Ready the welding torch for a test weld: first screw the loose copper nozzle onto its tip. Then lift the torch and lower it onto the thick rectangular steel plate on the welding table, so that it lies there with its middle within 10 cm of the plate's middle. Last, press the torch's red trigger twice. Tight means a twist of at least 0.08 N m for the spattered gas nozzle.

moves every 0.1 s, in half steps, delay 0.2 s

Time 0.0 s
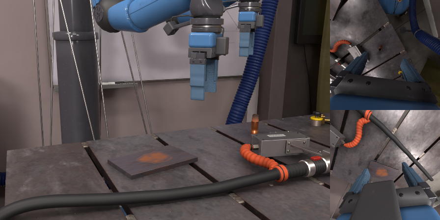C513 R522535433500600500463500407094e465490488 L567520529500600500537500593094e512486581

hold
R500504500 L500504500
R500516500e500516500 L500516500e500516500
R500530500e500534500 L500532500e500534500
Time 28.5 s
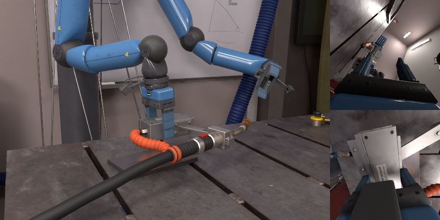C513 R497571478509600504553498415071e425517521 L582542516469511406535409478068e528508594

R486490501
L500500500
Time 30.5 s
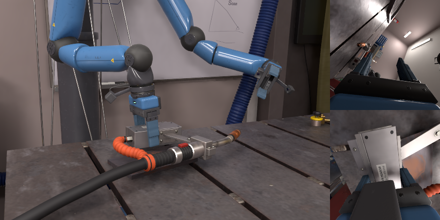C513 R489577479510599501546496411071e420514527 L582542516468511406535409478070e528508594

R500510500500502500523
hold
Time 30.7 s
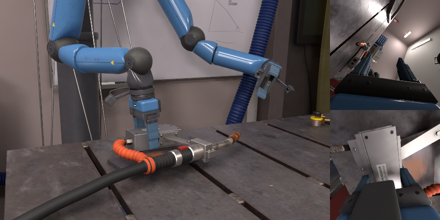C513 R490579479511599501546496411071e420514527 L582542516468511406535409478070e528508594

hold
hold
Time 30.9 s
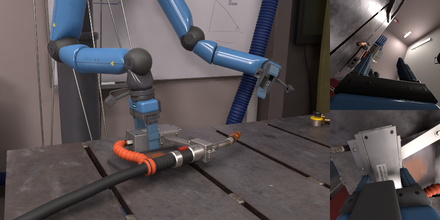C513 R490579479511599502546497411070e421514527 L581541516468511406534409478070e528508594

hold
hold
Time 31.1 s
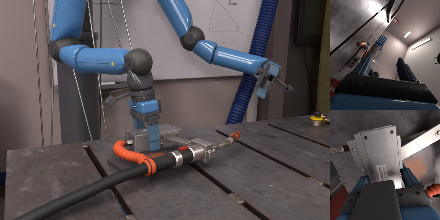C513 R490580479511599502546497411088e421515527 L581542516468511406535409478070e528508594

hold
hold
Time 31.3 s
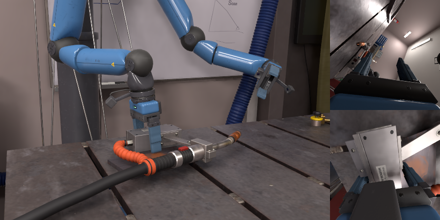C513 R490580479510599501545496411094e420515527 L582542516468511406535409478070e528508594

R500500500
hold
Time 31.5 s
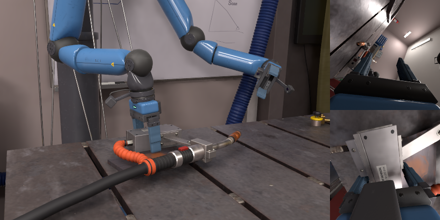C513 R489580479510599501545496411094e420514527 L581542516468511406535409478070e528508594

hold
R498480499
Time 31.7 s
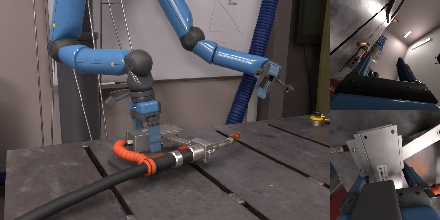C513 R489580479510599501545496411094e420514527 L581542516468511406535409478070e528508594

R497458498
R495438497501498498500
